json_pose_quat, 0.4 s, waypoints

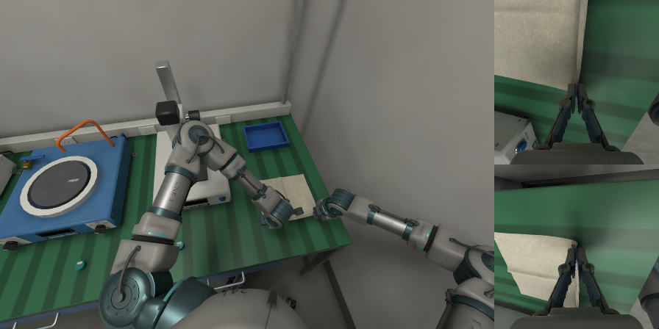R 501 -96 831, 19 12 -97, -79 -57 -23, 2. L 389 70 832, 17 13 -98, -79 -57 -22, 3. Base. Camera 85 28 1636, 53 23 -81, 40 -92 0
{"right": {"position": [0.501, -0.096, 0.831], "rotation": [0.099, -0.883, 0.455, -0.058], "gripper": 0.002}, "left": {"position": [0.389, 0.070, 0.832], "rotation": [0.098, -0.885, 0.453, -0.046], "gripper": 0.003}, "base": [0.000, 0.000, 0.000]}

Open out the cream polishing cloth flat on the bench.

{"right": {"position": [0.485, -0.108, 0.820], "rotation": [0.076, -0.886, 0.455, -0.045], "gripper": 0.006}, "left": {"position": [0.373, 0.060, 0.823], "rotation": [0.078, -0.887, 0.455, -0.035], "gripper": 0.006}}
